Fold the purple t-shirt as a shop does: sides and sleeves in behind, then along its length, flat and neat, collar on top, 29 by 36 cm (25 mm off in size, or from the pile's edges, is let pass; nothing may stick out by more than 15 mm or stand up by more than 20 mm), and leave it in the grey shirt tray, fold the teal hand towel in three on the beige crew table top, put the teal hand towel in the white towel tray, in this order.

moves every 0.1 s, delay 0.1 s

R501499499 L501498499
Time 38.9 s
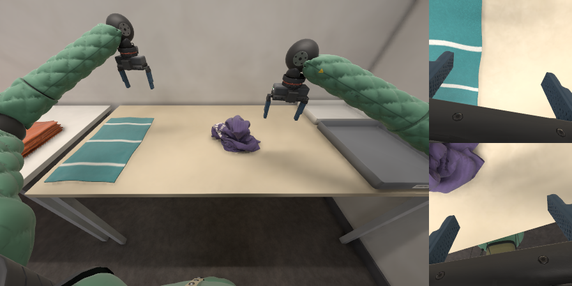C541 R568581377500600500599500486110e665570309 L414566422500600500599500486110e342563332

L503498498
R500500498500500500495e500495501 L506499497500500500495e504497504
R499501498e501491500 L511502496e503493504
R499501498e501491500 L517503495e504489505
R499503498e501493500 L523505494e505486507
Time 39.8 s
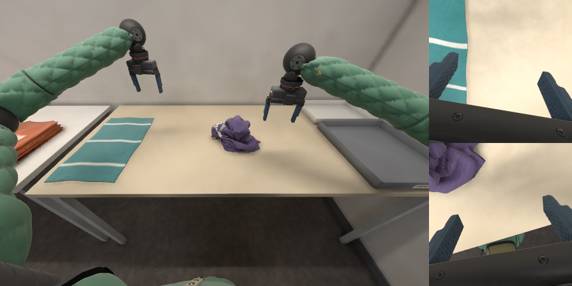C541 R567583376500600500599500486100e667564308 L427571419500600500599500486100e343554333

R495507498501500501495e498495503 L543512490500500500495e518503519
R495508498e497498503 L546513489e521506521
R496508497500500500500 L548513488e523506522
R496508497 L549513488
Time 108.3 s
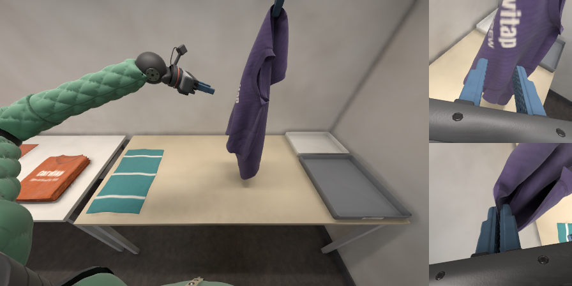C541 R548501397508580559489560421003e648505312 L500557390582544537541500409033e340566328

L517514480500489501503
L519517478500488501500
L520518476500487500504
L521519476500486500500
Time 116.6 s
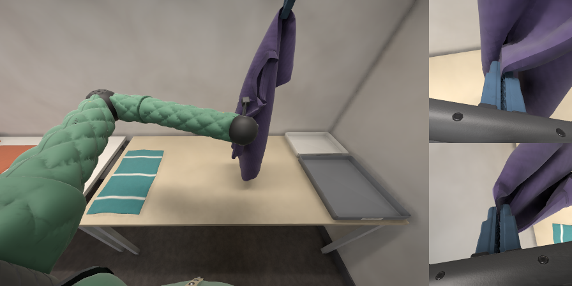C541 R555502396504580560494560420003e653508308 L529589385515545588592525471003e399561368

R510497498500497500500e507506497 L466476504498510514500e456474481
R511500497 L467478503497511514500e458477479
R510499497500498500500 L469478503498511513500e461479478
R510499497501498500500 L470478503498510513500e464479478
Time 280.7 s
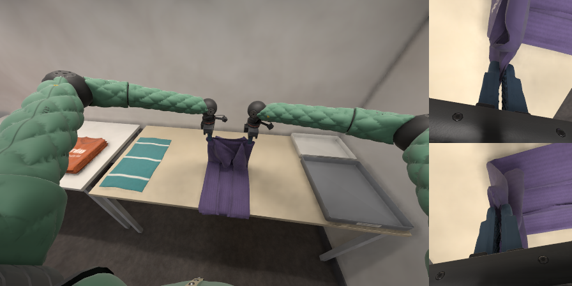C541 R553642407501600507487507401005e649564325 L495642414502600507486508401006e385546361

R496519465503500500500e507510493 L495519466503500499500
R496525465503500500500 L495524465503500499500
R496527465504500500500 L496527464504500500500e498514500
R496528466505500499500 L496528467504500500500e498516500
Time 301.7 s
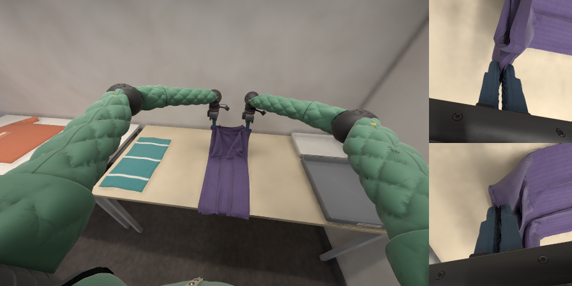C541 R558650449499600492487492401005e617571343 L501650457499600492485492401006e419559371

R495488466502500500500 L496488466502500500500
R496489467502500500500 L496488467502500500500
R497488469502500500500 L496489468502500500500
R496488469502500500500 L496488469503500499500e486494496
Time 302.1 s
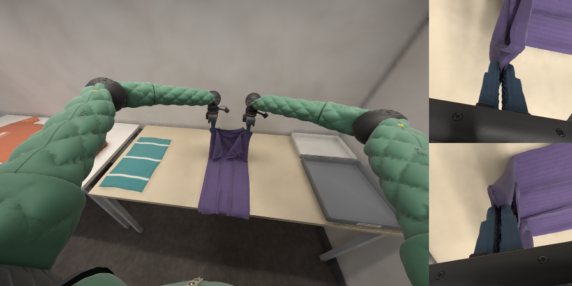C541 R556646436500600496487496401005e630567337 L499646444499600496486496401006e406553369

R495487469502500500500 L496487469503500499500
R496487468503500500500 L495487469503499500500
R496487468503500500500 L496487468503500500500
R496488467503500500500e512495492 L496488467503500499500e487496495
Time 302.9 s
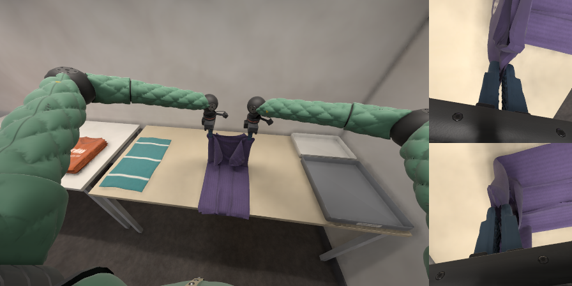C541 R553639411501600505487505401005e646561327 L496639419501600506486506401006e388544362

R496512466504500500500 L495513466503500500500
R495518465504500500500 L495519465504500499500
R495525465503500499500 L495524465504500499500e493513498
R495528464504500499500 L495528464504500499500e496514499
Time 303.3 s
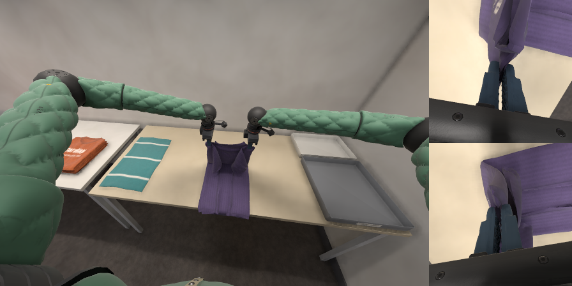C541 R551645398501599511487511401005e652563322 L494645405502599511486511402006e381545359

R496529465504500500500 L496529466504500500500e499516501
R496530465504500500500 L495531466504500500500e497520500
R496528467504500499500e502516496 L496528467504500499500e498519500
R496529467504500499500e502517496 L495528467504500499500e498520500
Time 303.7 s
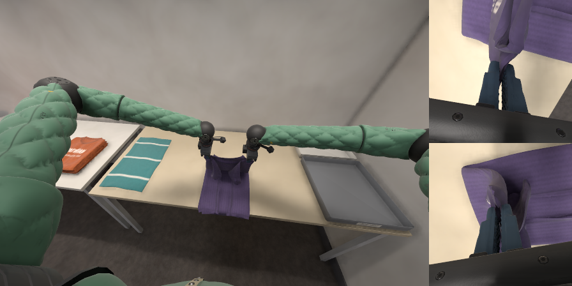C541 R549657384502599517487517402005e656569318 L492657392503598517486517403006e378549358

R496525469505500500500 L496525468505500499500
R496526469506500499500 L496527468505500499500
R496525469507500499500 L496526469506500499500
R496526469507500499500 L496526470507500499500
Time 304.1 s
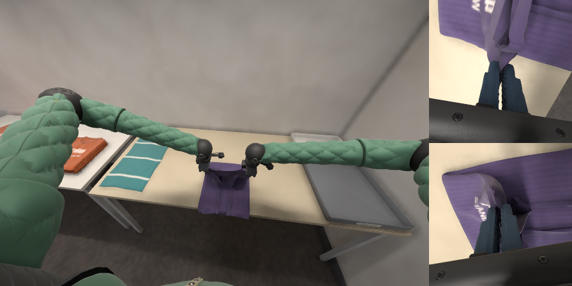C541 R547669372503597524487525404005e658576315 L490669379504597524487524404006e376558357

R496526470507500499500 L495526470507500500500e502525500
R496526470507500499500 L495526470507500500500e504526500
R497525472507500499500 L497525472507500499500e502527499
R497523474506500500500 L497524474506500499500e502528498
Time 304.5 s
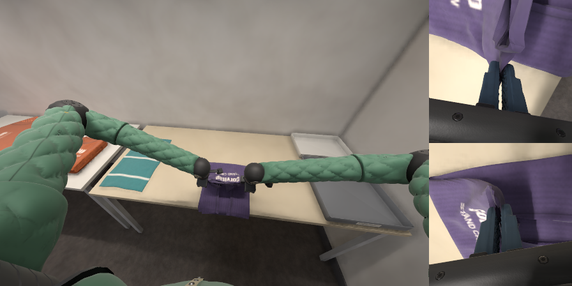C541 R546680360504594534488534407005e659586312 L489680367505594534487534407006e375568357

R497522476505500500500 L497522476506500499500e503524499
R497519479505500499500 L497519479505500499500
R498517482504500499500 L497517482504500499500
R498515484503500499500e496514498 L498515484503500500500
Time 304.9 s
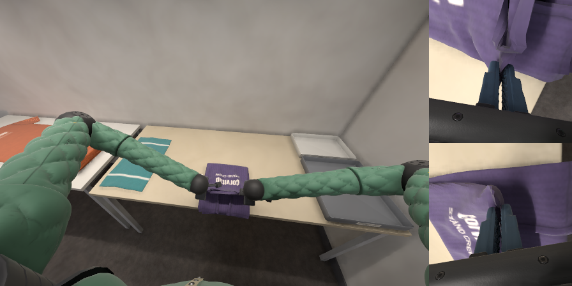C541 R545689351505591540488541409005e658594310 L487689359506591541487541410006e376578356

R498514485503500500500e496511499 L498514485503500500500
R498514486503500500500 L499514486503500500500
R498513487503500500500 L498513487503500500500
R498509489 L498510489
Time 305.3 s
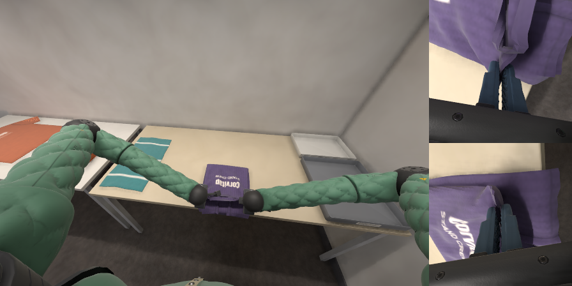C541 R544696346506590544488544411005e657600308 L487696353506589544487545411006e377585355

R499507491502500500500 L498507491501500499500
R499504495 L499504494
R500502497 L499502497501500500500
R500500498 L500500498
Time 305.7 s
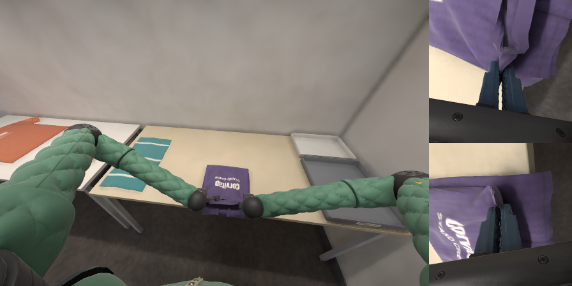C541 R544699343506589546488546412005e657603307 L486699350507589546488546412006e376589354

L500499499
hold
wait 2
R500496502 L500496502499500500500
R500492505499500500500 L501492505
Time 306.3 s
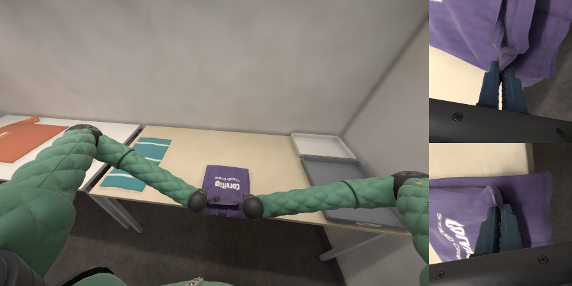C541 R544699343506589546488546412005e657604307 L486699350507588546488547412006e377590354

R501486510497500500500 L502486510498500500500e501483505
R502481514496500500500 L502481514497500501500
R503475520496500500500 L503475519495500501500
R503472522495500501500e502475509 L503472521495500501500
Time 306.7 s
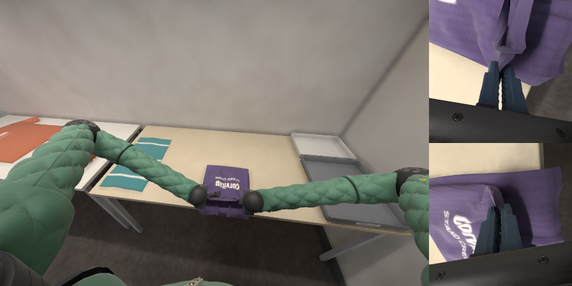C541 R544694347506590543488543411005e657600309 L487694354507590544487544411006e377584355

R503468525495500501500e502471510 L503468524494500500500
R503467526494500501500 L503467526494500501500
R504466526494500500500 L503465527494500501500
R504466525494500500500 L504466526494500501500e503470504
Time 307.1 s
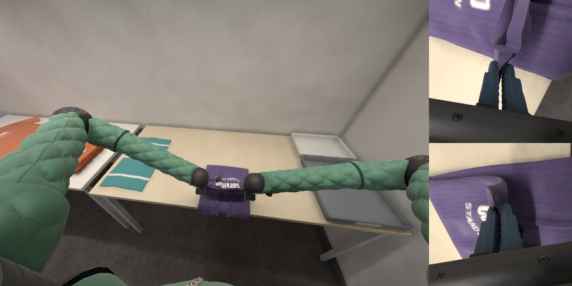C541 R545682357504593536488536408005e659589311 L488682364506593536487537408006e375572356

R503467524494500501500 L504467524494500501500e503470504
R503469522495500501500 L503469522495500501500e504473504
R503470521495500501500 L503469521496500500500
R503469521496500500500e496480508 L503468521496500500500
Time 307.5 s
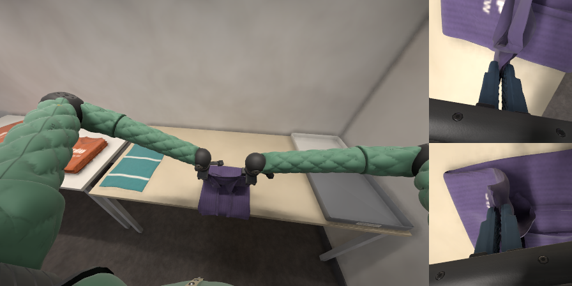C541 R547669367503596528488529405005e659578314 L490669374504596528486529405006e375559357

R503467522496500500500e494478509 L502467522496500501500
R503465523496500500500 L503466523496500501500
R503465523496500501500 L503465523496500501500
R503464524496500501500 L503464523496500501500
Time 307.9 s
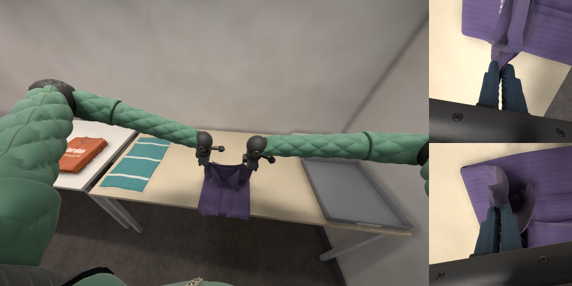C541 R548657376503597522488523403005e659570316 L491657384503597523486523404006e375550357

R502466522496500500500 L503466522496500500500
R502469519496500500500 L503469519496500500500e506487502
R502471517496500500500 L502472517496500501500e510488504
R502475514496500501500 L502475514496500501500e509491504
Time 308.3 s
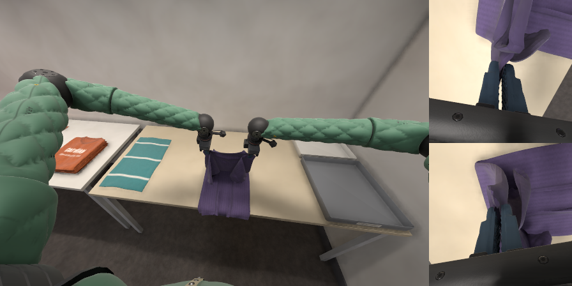C541 R549643386502599517488517402005e657563317 L492643393503599517486517402006e376543356

R502483509496500500500 L502482509496500501500e508496504
R501490505497500500500 L501490504496500500500e507502504
R500497499 L500498498499500500500e504504503
R499505493502500500500 L499505493503500500500e501506502
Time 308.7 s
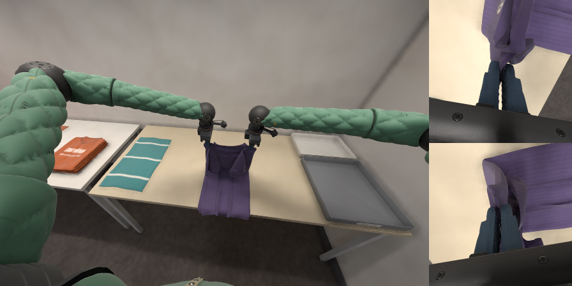C541 R550636390502599511487512401005e656559319 L493636397502599511486511402006e377539356

R498516484505500500500 L498515485505500500500e501509502
R497522479506500499500 L497521479505500499500
R497527474505500499500e501516498 L496528474505500499500
R496531471505500499500e502518497 L496531471506500499500
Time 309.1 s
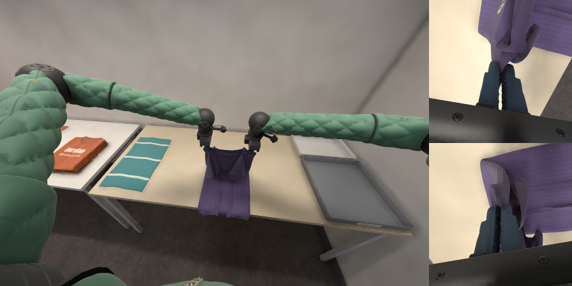C541 R549642385502599516487517402005e657562317 L492642393503599516486516402006e376541356

R496534469505500500500e502520496 L496534469506500500500
R496534469505500500500 L496535469505500499500
R496531471505500500500 L496532471504500499500
R496530471505500499500 L496530471504500499500
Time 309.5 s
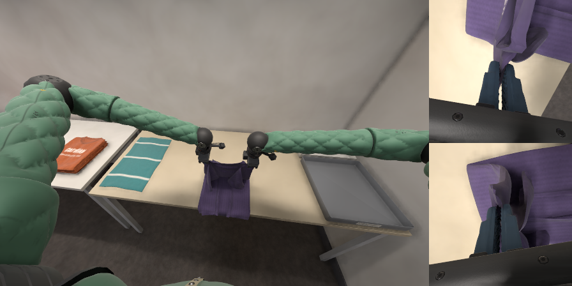C541 R548656374503597523488524404005e659569315 L491656381504597524486524404006e375549356

R497525475505500499500 L497525475505500499500
R497524476504500499500e499513500 L497524476505500500500e504520503
R497522477504500500500e498517498 L497523478505500500500e505519503
R497522478505500500500 L497522478505500499500e504522501
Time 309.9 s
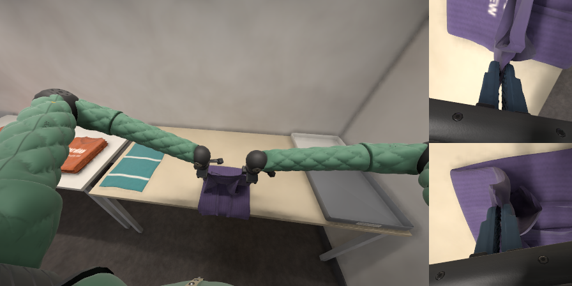C541 R547667364504595530488530405005e660577313 L489667371505595530487530406006e374558356

R498521479505501499500 L497521479504500499500e502522500
R497520480504500499500 L497520479504500500500e502520501
R497519480504500499500 L497519481504500500500
R498518482504500500500 L497519483504500500500
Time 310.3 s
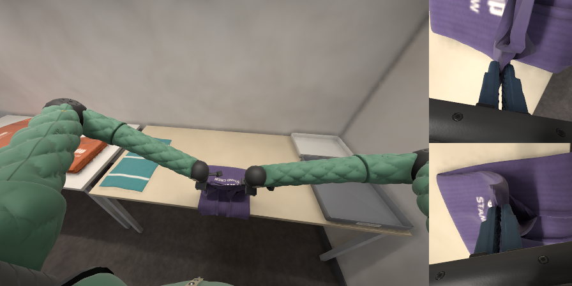C541 R545677355505593536488536407005e659585312 L488677363506593536487536408006e375567357

R498518483503500500500 L498518483503500499500
R499518484503500500500 L498517484503500499500
R498519484503500499500 L498518483503500500500
R498518484503500499500 L498519484503500500500e505519500
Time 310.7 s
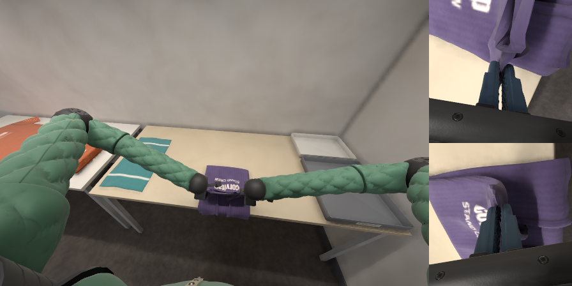C541 R544685349505592540488540409005e659592310 L487685356506591540487541410006e375576356

R498517485502500500500 L498517485e506516500
R499515487502500500500 L498515487502500499500
R499511491502500500500 L499510491e499515496
R499506494 L499507493501500500500e498515495
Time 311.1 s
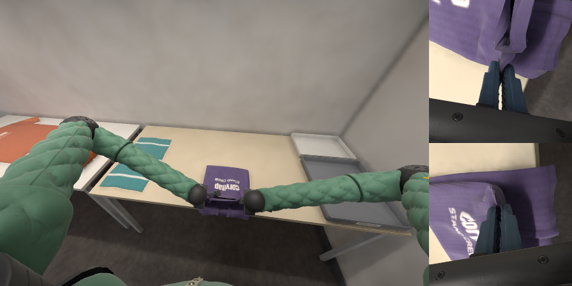C541 R544692343505590543488543411005e658599308 L486692351507590543487544411006e376583355

R499502496 Le499509497
L500501498
hold
hold
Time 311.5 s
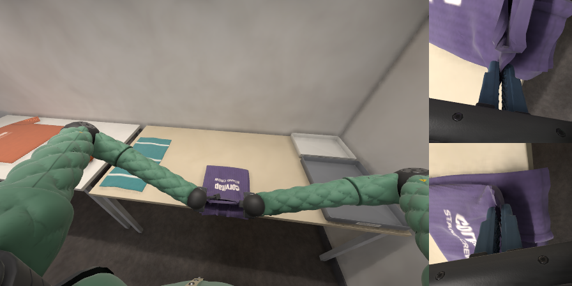C541 R544694342505590544488544411005e658601308 L486694349507590544487544411006e375587354

L500498499
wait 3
R500501498e497497504 L499501498501500500500
R500504498e497500503 L499504497
R499506497501500500500e497504501 L499507496
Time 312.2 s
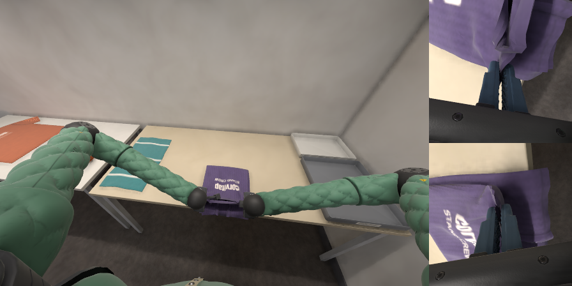C541 R544694342505590544488544411005e657600308 L486695349507589544488545411006e375587354

R499508496 L499508496
R500509495 L499508495501500500500
R500509495501500499500 L499509495
R500508495 L499509495
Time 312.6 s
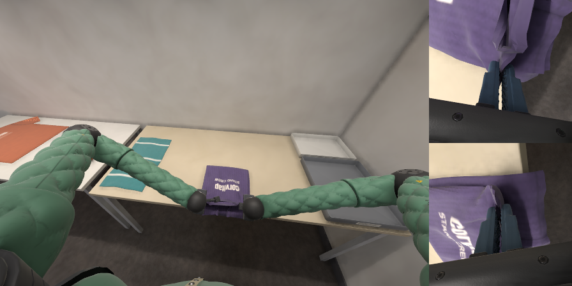C541 R543698340505589545488545411005e657603308 L486698348507589545487545412006e376590353

R499508495501500500500 L499508496501500500500
R500507496 L499507496
R500505497 L500505496
R500502498 L500502497
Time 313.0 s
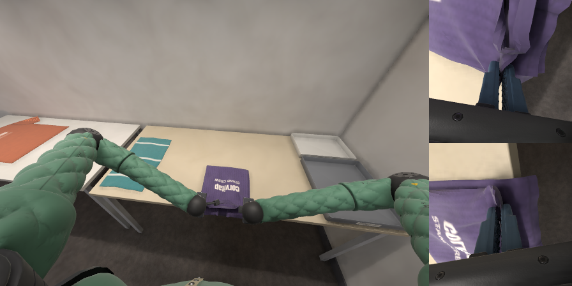C541 R543702339506589545488546412005e656605307 L485702347506589546487546412006e376593353

hold
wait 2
R500498498500500500514 L500499499500500500507
R500498498500500500522 L500498499499500500521
R500497497499500500500 L500497497
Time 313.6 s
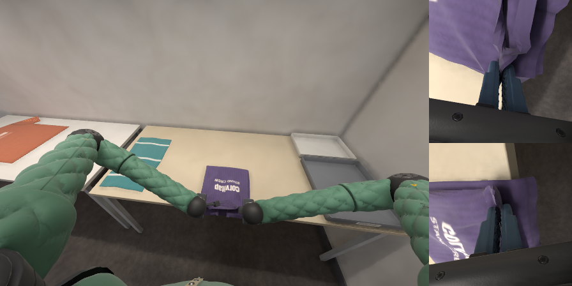C541 R543703339506589545488546412005e656606307 L485703346507589546487546412006e376594353

R500496497498500500525 L499496497498500500518
R499495496498500500500 L499496496498500500500
R499496496498500500500 L499496496498500500500
R499497494498500500500 L499497494498500500500e503495503
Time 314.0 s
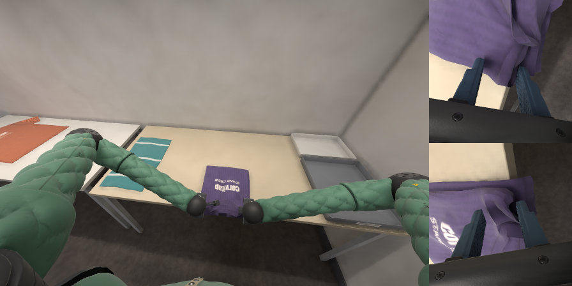C541 R543702338506590544488544411040e656605307 L485702346507590544488544411040e376593353

R499497493498500501500 L499497493497500501500
R499497491497500501500 L499497491497500501500
R499497489497500500503e499496503 L499497489497500500503
R499497488497500500500 L498497488498500500500
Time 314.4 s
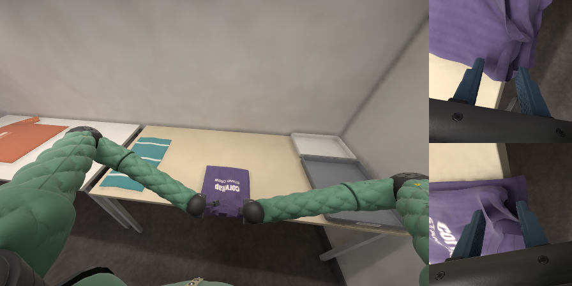C541 R543701335505591540488541409040e657605306 L485701343506591540487541410040e376592353

R498497488497500500504 L498497488497500500504
R498498489497500500500 L499497488497500501500
R498496490497500500500 L499496490497500501500
R499494492497500501500 L499494492497500501500
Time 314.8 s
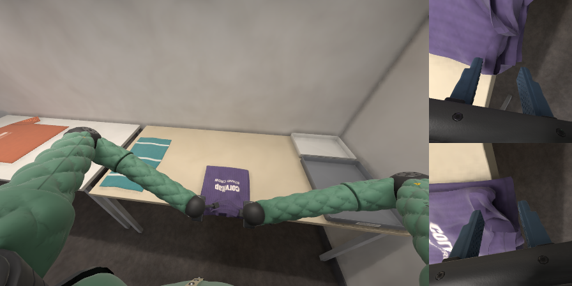C541 R542700331505593537488537408044e657604307 L484700338506593537487537408044e375592353

R500490493497500501500 L499490493497500500500
R500485493496500500500 L499485493497500500500
R499480493496500500500 L499480493496500501500
R499477494496500501500e503485504 L499478494496500501500e498481504
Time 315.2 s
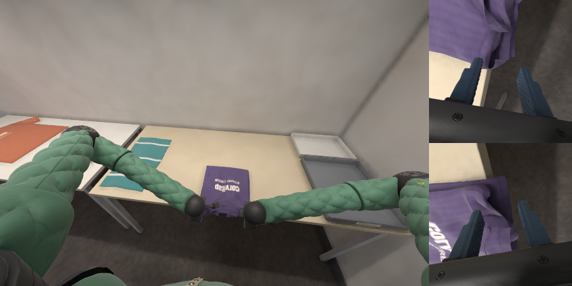C541 R542697328504595532488532406044e658602307 L484697336505594533487533406044e374590353

R499477495496500501500 L499477494496500500500
R499478495497500500500 L499477495497500500500
R500480495497500500500 L499480496497500501500
R500484496 L500484497
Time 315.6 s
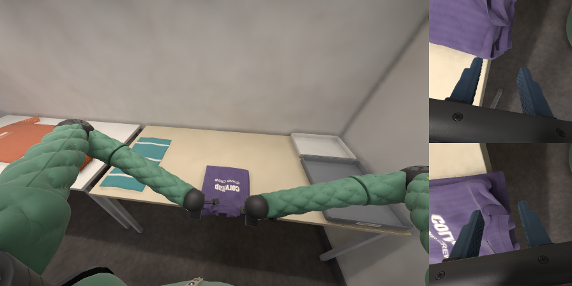C541 R542688326503596527488527405044e659597308 L483688334505596527487528405044e372583353

R500489497 L500489497498500500500
R500495499499500500500 L500494498499500500500
R500497499
hold
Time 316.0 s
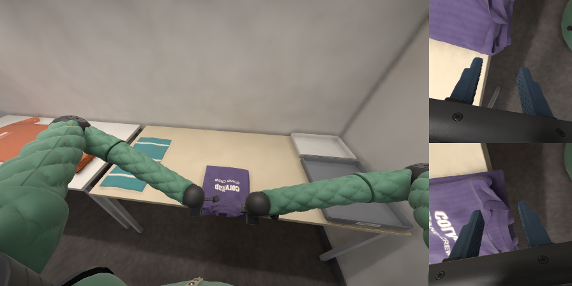C541 R542683325503597525487525404044e660595308 L483683333504597525486525404044e372580354

hold
B499500500
R499499499 B493500500
L500499498 B481500500
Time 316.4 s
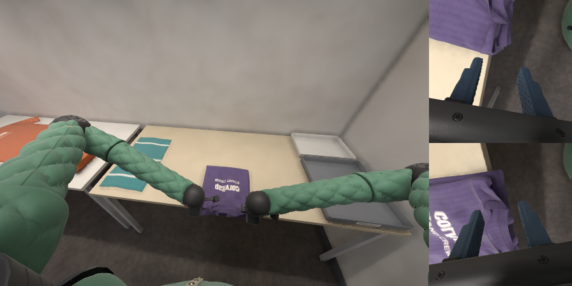C541 R542683325503597524487525404044e660595307 L483683333504597525486525404044e372580353

B467500501
B455501501
B445501501
B437501501
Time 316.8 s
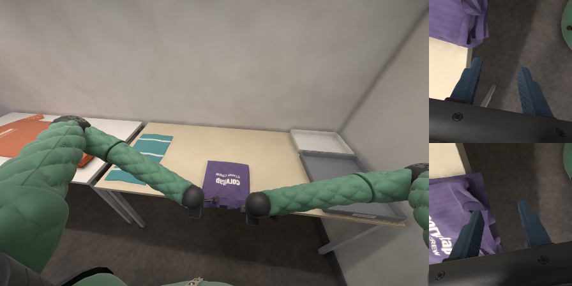C541 R541683323503597524487525404044e660595308 L483683331504597525486525404044e372580354

B434501501
B437501501
B439500501
B446500502
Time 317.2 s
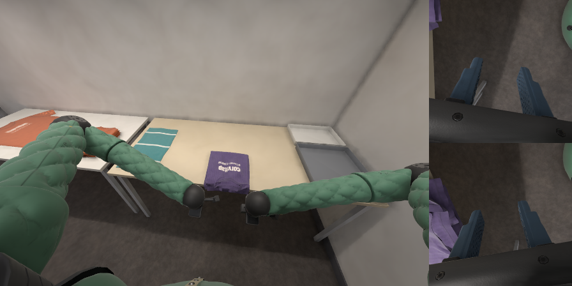C541 R542683326503597525487525404044e661595312 L484683333504597525486525404044e373580358

B457500501
B470501501
B484500500
hold
